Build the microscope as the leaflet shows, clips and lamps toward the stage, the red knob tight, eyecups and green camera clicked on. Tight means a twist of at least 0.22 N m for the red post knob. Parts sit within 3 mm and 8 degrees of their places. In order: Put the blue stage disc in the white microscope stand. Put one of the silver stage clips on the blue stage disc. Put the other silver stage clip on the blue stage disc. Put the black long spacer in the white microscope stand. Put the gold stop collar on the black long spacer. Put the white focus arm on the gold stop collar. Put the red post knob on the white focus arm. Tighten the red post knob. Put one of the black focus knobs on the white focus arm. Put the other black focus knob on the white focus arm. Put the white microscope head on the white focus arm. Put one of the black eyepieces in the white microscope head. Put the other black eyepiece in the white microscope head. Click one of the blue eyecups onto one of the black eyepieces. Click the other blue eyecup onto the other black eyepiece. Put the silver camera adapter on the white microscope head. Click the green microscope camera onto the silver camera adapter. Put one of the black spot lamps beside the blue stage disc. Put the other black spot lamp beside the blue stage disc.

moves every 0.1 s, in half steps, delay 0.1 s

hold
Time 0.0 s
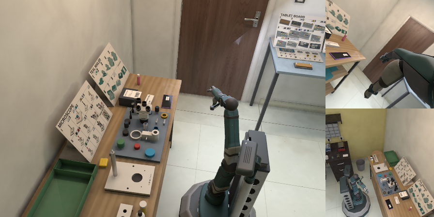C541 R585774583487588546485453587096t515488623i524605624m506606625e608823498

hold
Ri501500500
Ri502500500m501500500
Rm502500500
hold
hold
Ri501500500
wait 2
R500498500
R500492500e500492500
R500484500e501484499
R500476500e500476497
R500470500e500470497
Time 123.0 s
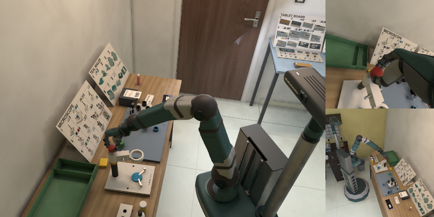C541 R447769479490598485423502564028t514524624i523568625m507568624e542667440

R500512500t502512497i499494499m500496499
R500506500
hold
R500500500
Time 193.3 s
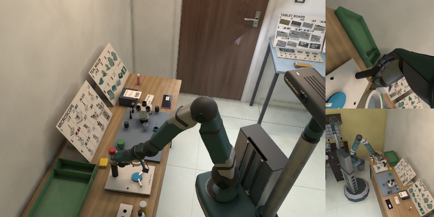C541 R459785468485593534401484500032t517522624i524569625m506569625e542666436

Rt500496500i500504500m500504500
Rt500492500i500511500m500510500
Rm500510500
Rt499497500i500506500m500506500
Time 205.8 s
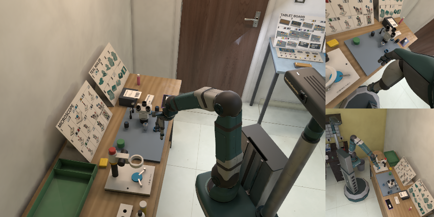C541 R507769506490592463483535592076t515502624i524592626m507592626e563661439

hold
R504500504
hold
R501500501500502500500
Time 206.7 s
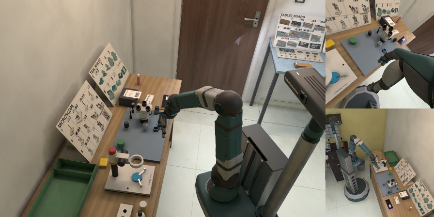C541 R509768507489592463485535592076t515502624i524592626m507592626e563661439

B500500526
B500500536
R499500499 B500500545
B500500554
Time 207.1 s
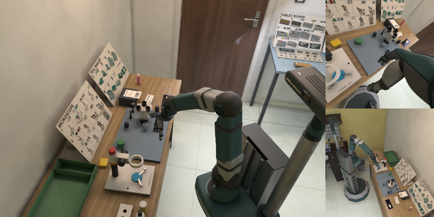C541 R503768502492592463478535591076t515502624i524592626m507592626e563661437

B500500562
R500500500500498500500 B500500568
B500500572
B500500575
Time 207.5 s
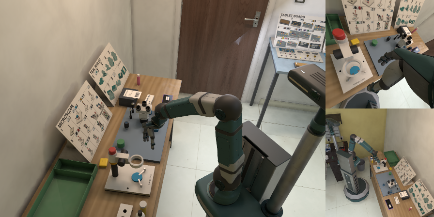C541 R492768485499593462461535585076t515502624i524592626m507592626e562661433

B500500578
B500500579
B500500578
B500500575
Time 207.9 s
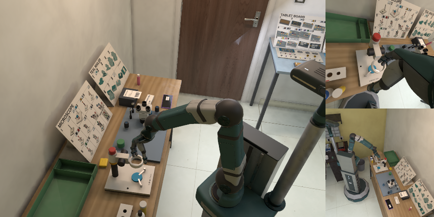C541 R481768461508593463442535574076t515502624i524592626m507592626e561661427

B500500572
B500500567
B500500560
B500500552
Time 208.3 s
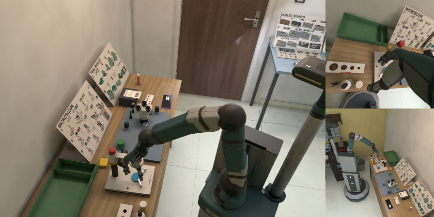C541 R477768437516593466427535559076t515502624i524592626m507592626e563661421

B500500544
B500500535
R500500500 B500500524
B500500514
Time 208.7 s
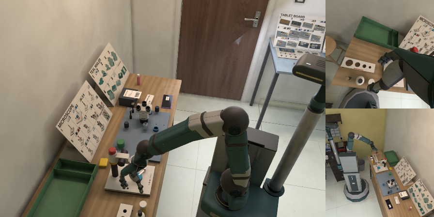C541 R477768420521593469419535548076t515502624i524592626m507592626e564661417

R499500501500502500500 B499500505
B492500500
B482500499
B471500499
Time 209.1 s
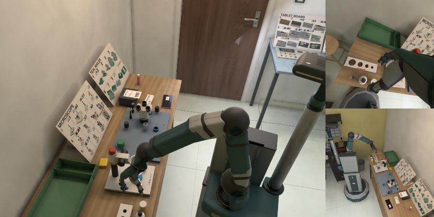C541 R477769420522593469419535547076t515502624i524592626m507592626e565661418

B461500499
B453500500
R501500501 B446500500
B441500500
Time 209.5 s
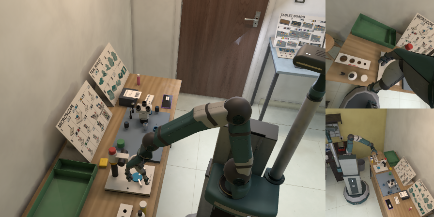C541 R484768438522592469419535547076t515502624i524592626m507592626e573661439

B436500500
B434500500
B433500500
B435500500
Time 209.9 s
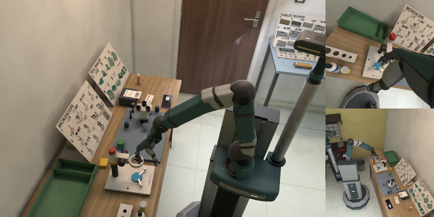C541 R493768461521592469419535547076t515502624i524592626m507592626e580661459

B438500500
B443500500
B449500500
B457500500
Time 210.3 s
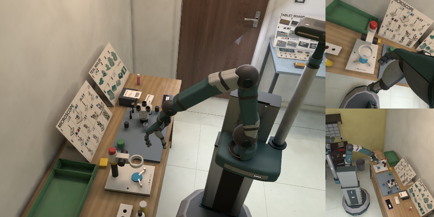C541 R503768487521592469419535547076t515502624i524592626m507592626e590661485

B467500500
B477500500
B487500500
B496500496
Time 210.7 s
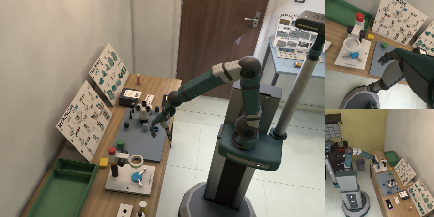C541 R509768501521592468419535547076t515502624i524592626m507592626e596661499

B500500483
B501500465
R500500503 B500500452
B500500451
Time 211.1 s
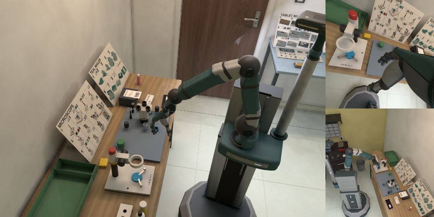C541 R509768507520593468422535551076t515502624i524592626m507592626e596661501

B500500460
B500500477
hold
hold
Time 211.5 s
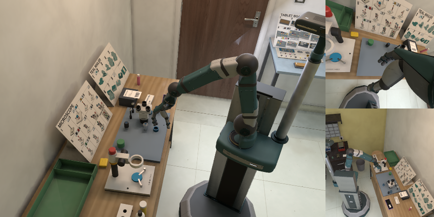C541 R509769521516592465428535560076t515502624i524592626m507592626e595661504

R498500507500502500500 B500500500
R491502537499510499500
R482502573497520497500
R476498601496530493500
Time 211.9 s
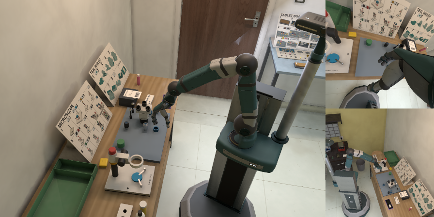C541 R508769524515592465431535563076t515502624i524592626m507592626e593662505

R477492617493534490500
R480486623493536490500
R483480626492536491500
R484476624493534493500
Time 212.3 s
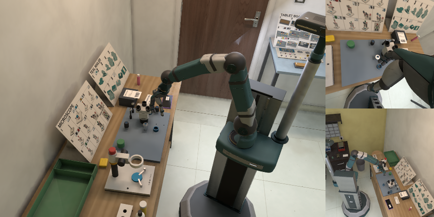C541 R502767547511589457450543575076t515502624i524592626m507592626e583666514

R484476624493534493500
R481484624492534494500
R477494623490536493500
R471512617490538493500
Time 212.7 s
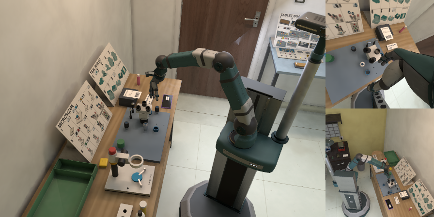C541 R498762574504586449474550583076t515502624i524592626m507592626e574673527

R467532610490538493500
R465552596490536493500
R465566579492534494500
R470572546494524494500
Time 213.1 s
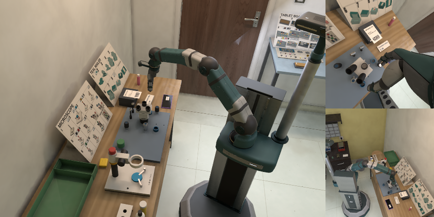C541 R490768597494582443501558582076t515502624i524592626m507592626e562693545

R476570515496514496500
R485558490
R492544477
R496528479501498501500
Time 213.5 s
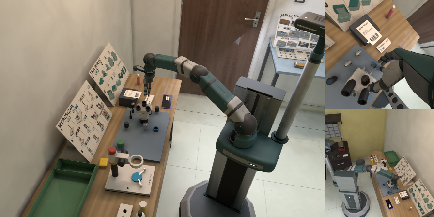C541 R485783603490580440514560579076t515502624i524592626m507592626e555708551

R497516486
hold
R501502499
hold
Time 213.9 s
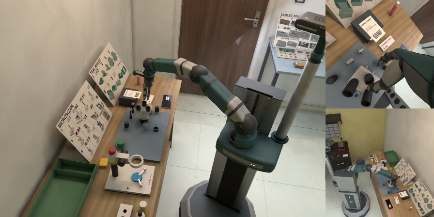C541 R484787599490580441513560579076t515502624i524592626m507592626e554706550

hold
R493514482500496500500
R491530464500494500500
R491538462499494499500
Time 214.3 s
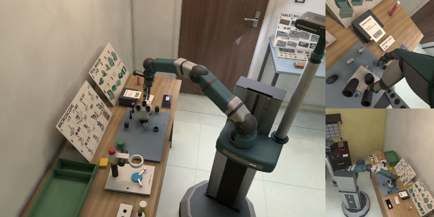C541 R484789597491580441511560579076t515502624i524592626m507592626e554706548

R493538467500494500500
R498532475
R499522482500498500500
R499512490
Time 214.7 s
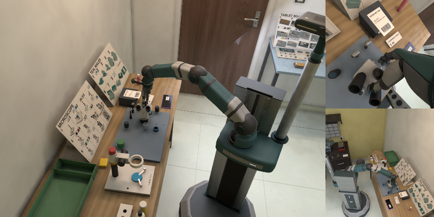C541 R483796591493580440509560580076t515502624i524592626m507592626e552705547

R499506496
hold
hold
Rt500506500i500496500m500495500
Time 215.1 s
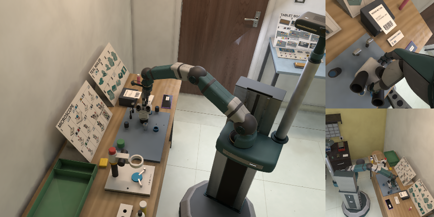C541 R483798589494580440508560579076t515502624i524592626m507592626e552706546

hold
Rt500505500i500496500m500495500
Rt500505500i500496500m500495500
Rt500505500i500496500m500495500
